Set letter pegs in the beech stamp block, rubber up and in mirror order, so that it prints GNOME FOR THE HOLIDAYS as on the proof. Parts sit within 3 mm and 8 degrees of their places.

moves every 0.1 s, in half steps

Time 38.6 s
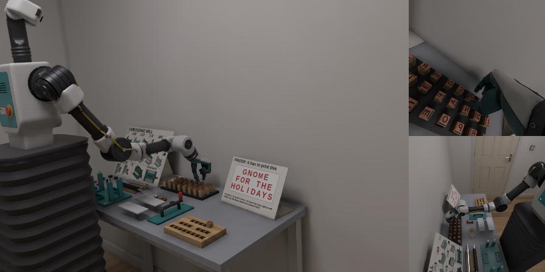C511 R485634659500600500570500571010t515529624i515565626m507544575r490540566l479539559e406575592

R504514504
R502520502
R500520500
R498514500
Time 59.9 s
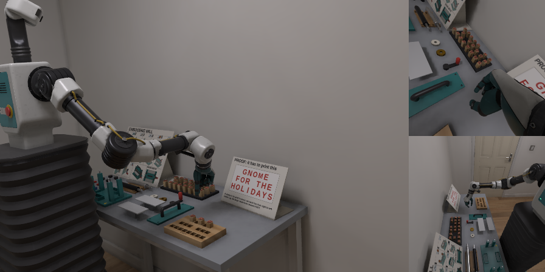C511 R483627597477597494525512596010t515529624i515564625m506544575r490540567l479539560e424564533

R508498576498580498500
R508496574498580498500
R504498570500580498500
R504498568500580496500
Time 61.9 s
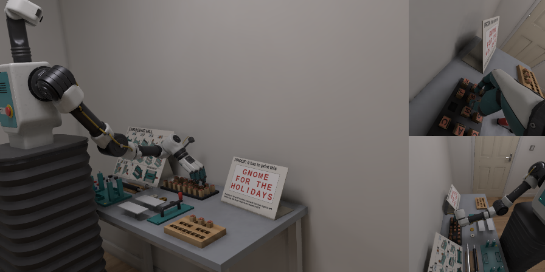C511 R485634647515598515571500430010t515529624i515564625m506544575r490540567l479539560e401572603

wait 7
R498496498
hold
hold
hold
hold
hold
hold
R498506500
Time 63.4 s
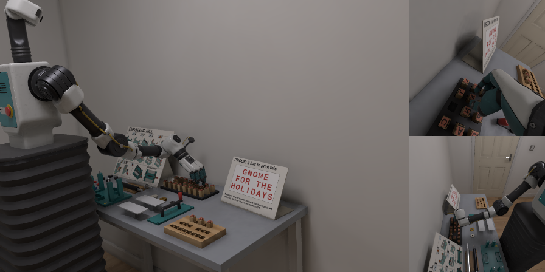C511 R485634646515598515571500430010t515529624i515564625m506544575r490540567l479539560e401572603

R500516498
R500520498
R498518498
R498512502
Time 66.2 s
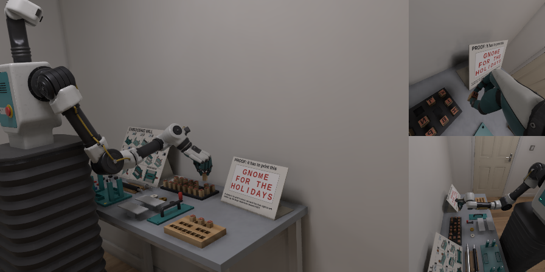C511 R491617625507598520594500465005t515533624i516560625m507545563r490542556l478542551e402583574

R498496500 B499523486
B499537477
R488490508 B500547472
B500551470
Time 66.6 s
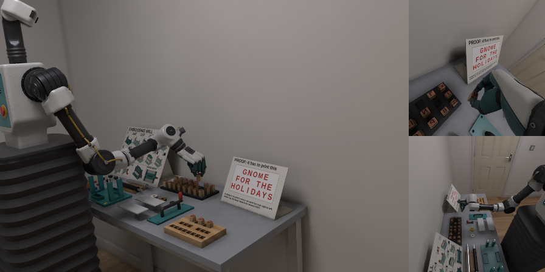C511 R482617624508598519591500459005t515533624i516560625m507545563r490542556l478542551e389583580

B499547471
R506500496500498500500 B499538477
B500524485
R508504490 B500510494
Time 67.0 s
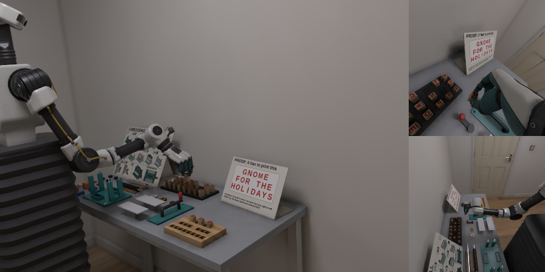C511 R471616625510598518589500454005t515533624i516560625m507545563r490542556l478542551e377583585

hold
hold
hold
hold
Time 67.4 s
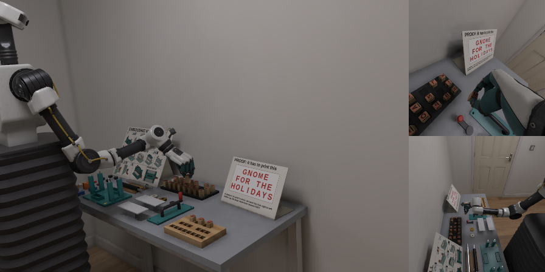C511 R472618624509598519589501454005t515533624i516560625m507545563r490542556l478542551e377583585

Rt503517494r500501499
hold
hold
hold
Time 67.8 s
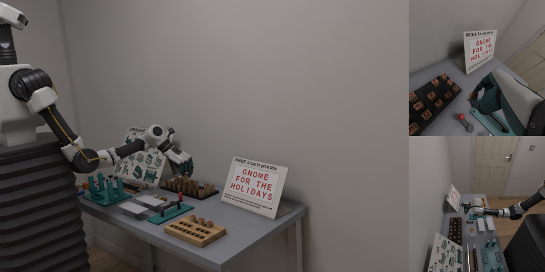C511 R471617625509598518589500454005t516533624i516560625m507545563r490543556l478542551e376583586

R502500486500490500500
R507502470500480502500
R518506441500460504500
R527508415502442506500
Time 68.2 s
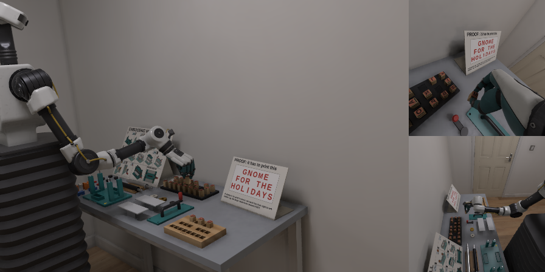C511 R473618621507598519592501462005t516533624i516560625m507545563r490543556l478542551e378582577

R531512393502428506500
R532510387502426506500
R530508389500428506500
R525506393500432504500
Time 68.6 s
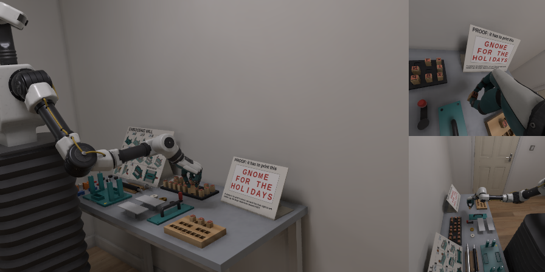C511 R479622598491598519599506513005t516533624i516560625m507545563r490543556l478542551e387571547

R519504397500440502500
R515504398502446500500
R509506400502450498500
R505506402504456496500
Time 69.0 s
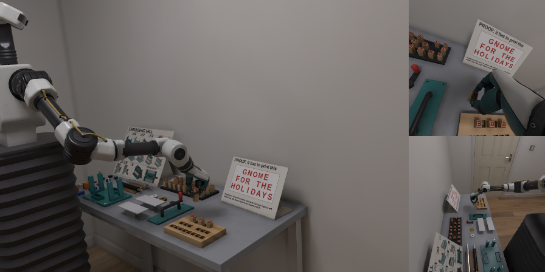C511 R482623578484598514587507549005t516533624i516560625m507545563r490543556l478542551e395555533

R501510410504462494500
R499512416506466494500
R496514438506472494500
R495516458504480496500
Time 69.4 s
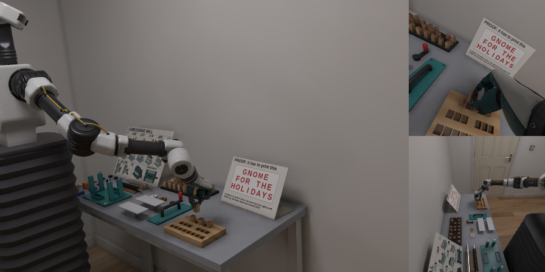C511 R483626561485598514574501568005t516533624i516560625m507545563r490543556l478542551e399549532

R495518480502490498500
R494516494
R494510502
hold
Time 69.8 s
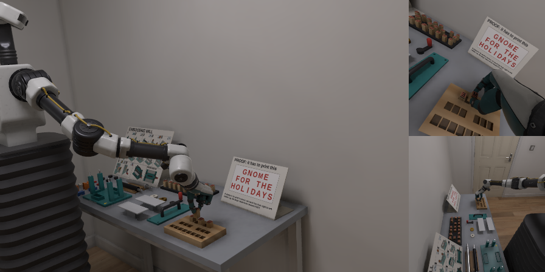C511 R483630558485598515570500571005t516533624i516560625m507545563r490543556l478542551e401551535

hold
hold
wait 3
R496494504
hold
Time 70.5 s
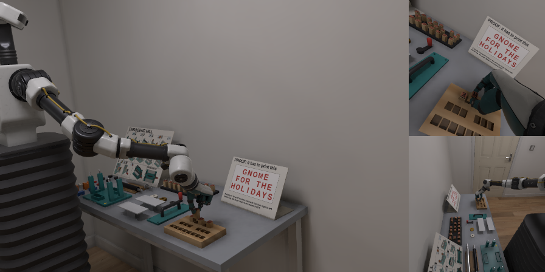C511 R482630559485598515570500571005t516533624i516560625m507545563r490543556l478542551e401551536

hold
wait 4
R494502502
R494510504
R494516504
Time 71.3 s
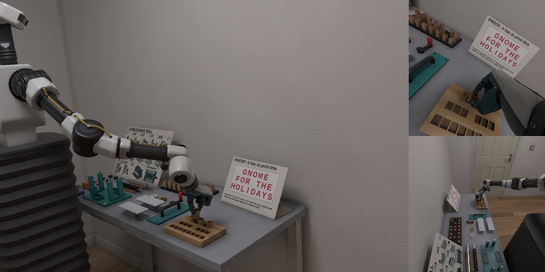C511 R482632559485598515571500571005t516533624i516560625m507545563r490543556l478542551e401552536

R494516502
R496512502
R498508502
R500504504
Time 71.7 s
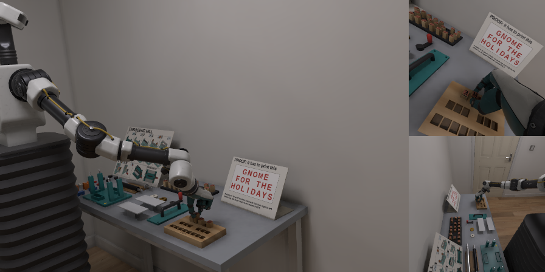C511 R482635559485598515571500571005t516533624i516560625m507545563r490543556l478542551e402553540

R498504504
hold
hold
hold
hold
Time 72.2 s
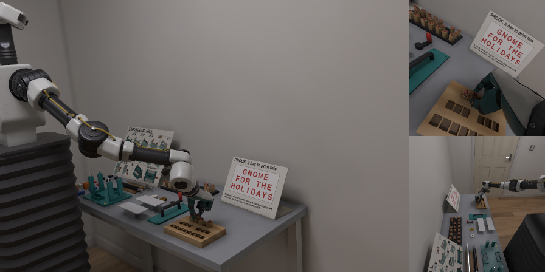C511 R482636559485598515570500571005t516533624i516560625m507545563r490543556l478542551e403554542

hold
R496502502
R494508500
R494510502
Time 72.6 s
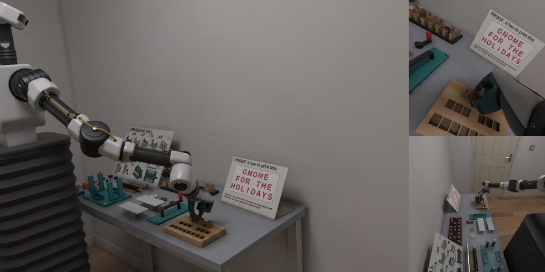C511 R482638559485598515570500571005t516533624i516560625m507545563r490543556l478542551e404554543

R494508502t501513496i501488496
Rt500504499i500496499
Rt500499500i500501500
Rt500497500i500503500
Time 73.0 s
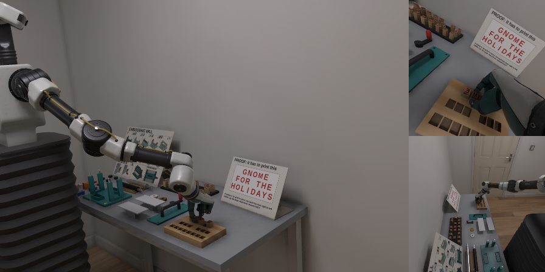C511 R482639559485598515570500571007t516531624i516562625m507545563r490543556l478542551e405554546

Rt500496500i500504500
hold
Ri500503500m500500502r500499502l500499501
Rm500497504r500496503l500499504
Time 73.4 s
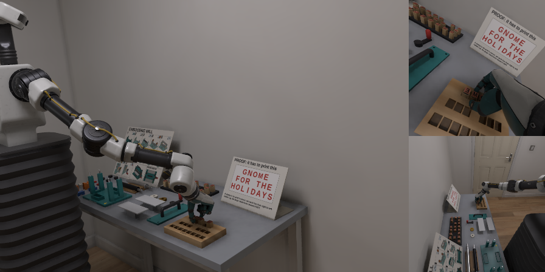C511 R482639559485598515570500571013t516528624i516565625m507545564r490542557l478541552e405554546

R494492502t499499500m500500505r500499505l500499503
R496484500i499501500m500500504r500499503l501499505
R496474502m500500505r500500506l500500503
R496466502m500500503l500500503
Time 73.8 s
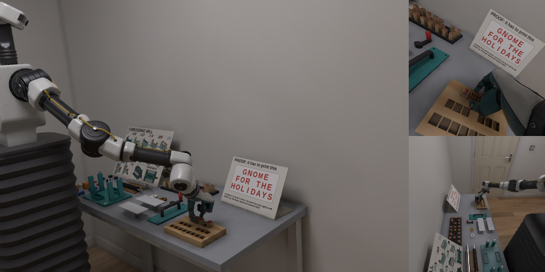C511 R483637558485598514570500571013t515527624i515567625m507543570r490540563l478540557e404554543

R494464506m500500505r500500504l501499503
R495464524500498498500t501505499i501496499m500500503l501499502
R496466548498496498500t500502500i500498500m500500503
R499470588496494498500t500505499i500495499m499500500
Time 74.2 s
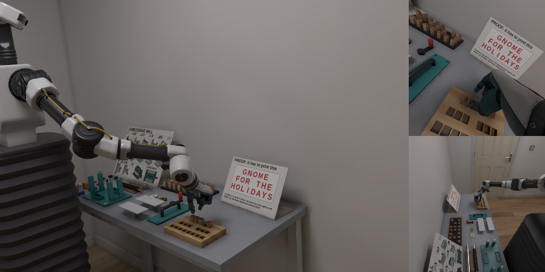C511 R482632562486598514570500572009t516530624i516565625m507543574r490540566l479539559e400553537

R502474618496492498500t500510497i501490497m500500497r500500497l500500498
R502478642496492498500t500502500i500498500m500501500r499500500l500500501
R501482646494494496500t501504499i501496499m500500499r500500499l500500499
R497488650494496494500t500496501i500504501m500500502r500500502l500500501
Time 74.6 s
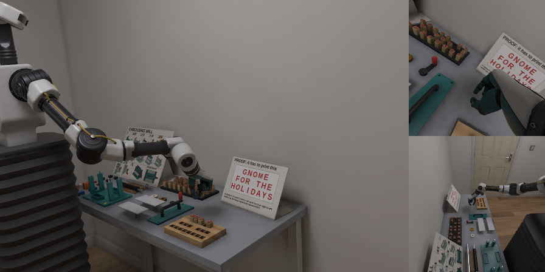C511 R483628587486599510566501575002t515535623i516560624m506544573r490540565l479539559e399560545

R495492650494498492500t499494502i499505502
R491494646494500492500t499494502
R487496648494502490500i499503501
R483502648494504490500
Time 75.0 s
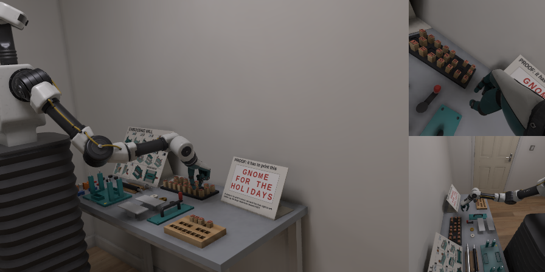C511 R482627619492600506566500575010t515529625i515565626m507543574r490540566l478539559e397570566

R481506645492506490500
R484510642492508490500
R484514634492506490500
R487518608494504492500
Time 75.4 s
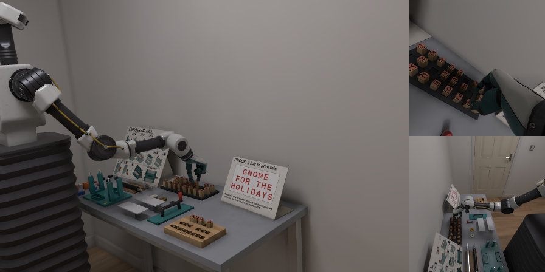C511 R479630646498600502569500572010t515529625i515565626m507543574r490540566l478539559e393573591

R490520572494504494500
R493518536
R496514512
hold
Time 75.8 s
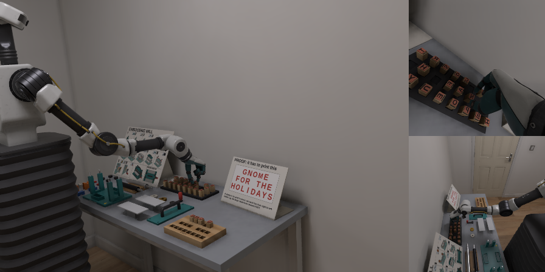C511 R479634653500600500570500571010t515529625i515565626m507543574r490540566l478539559e392571601

hold
R496496500
hold
hold
hold
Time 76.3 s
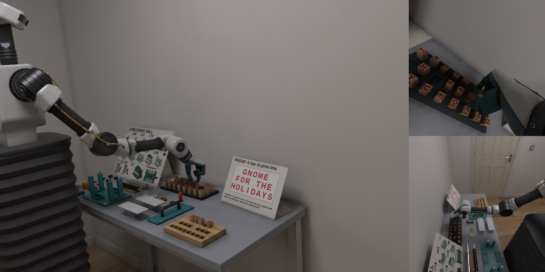C511 R478634653500600500570500571010t515529625i515565626m507543574r490540566l478539559e392571601

hold
hold
hold
R498498498
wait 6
R498504500
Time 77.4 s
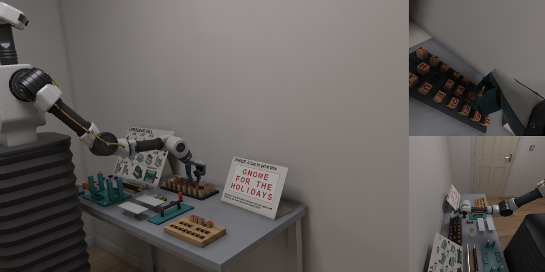C511 R479634653500600500570500571010t515529625i515565626m507543574r490540566l478539559e392571600

R500514502
R500518502
R498518502
R498512500
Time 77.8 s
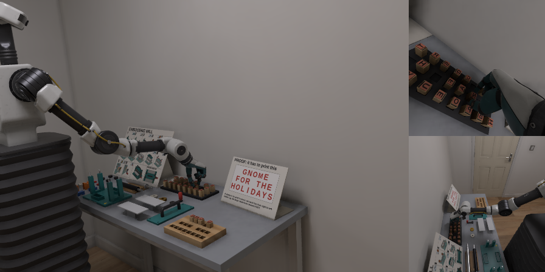C511 R479638653500600500570500571010t515529625i515565626m507543574r490540566l478539559e393569602

R496506500t500506500i500494500
hold
Rt500506500i501494500
Rt501505498i501495498
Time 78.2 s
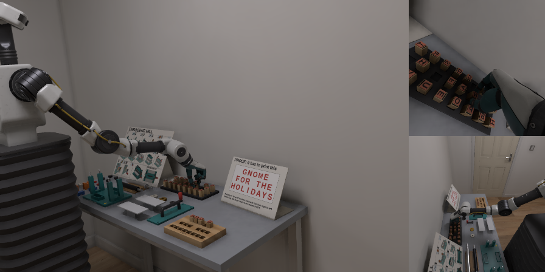C511 R479639653500600500570500571006t515532625i515562626m507543574r490540566l478539559e393569602

Rt501511496i502489496m500500498r500500498l501500498
Rt502517494i503483494m500500497r500500497
Rt502518494i503483494m500500497r500500497l501500497
R498484500i503483494m500500497r500500497
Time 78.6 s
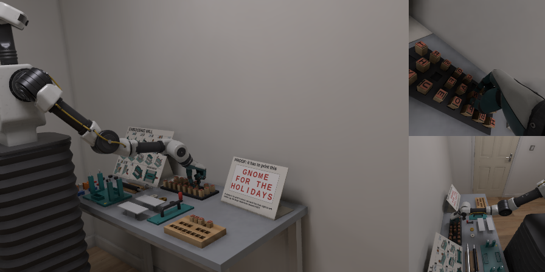C511 R479639653500600500570500571004t515533624i516560626m507544571r490540563l479539557e393569602

R498470500m500500497r500500497l501500498
R496454500m500500497r500500497l500500498
R496444496
R501446482502498500500m500500497r500500497l500500498
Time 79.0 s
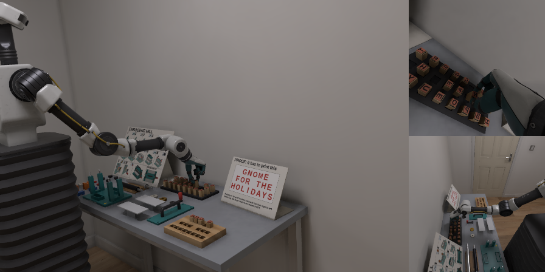C511 R479632653500600500570500571004t515533624i517561626m507544568r490540560l479539554e392571600

R505456458
R511466420502496502500t503517494m500500497r500501498l500501498
R515470390502496502500
R518472371502494502500m500501498r500501499l500501499
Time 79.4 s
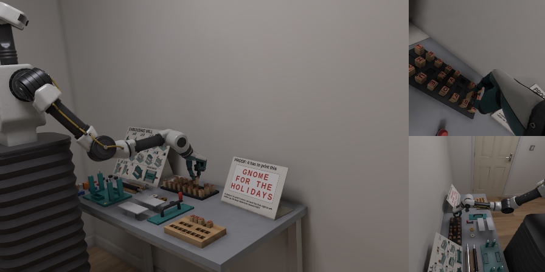C511 R481626639500600501569500572004t515533624i517561626m507544564r490541558l479540552e393573587

R518476367
R518482365500496502500m500501499r499501499l500501499
R518484365500496502500
R516488366500496502500
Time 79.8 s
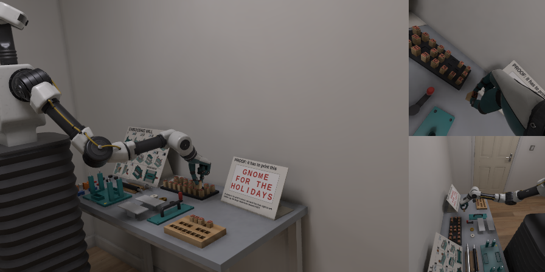C511 R485622613499600501567500575004t515533624i517561626m507545563r490541557l478541551e397570564

R514492362r500501499
R512496360498500502500
R508500362498502502500
R506504362500504500500
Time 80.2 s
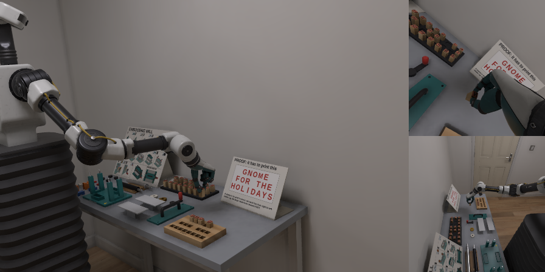C511 R488622586498600500566501575004t515533624i517561626m507545563r490542556l478541551e399560544

R504508364500506498500
R502512368498506498500
R500516376498506498500
R499518404500506498500
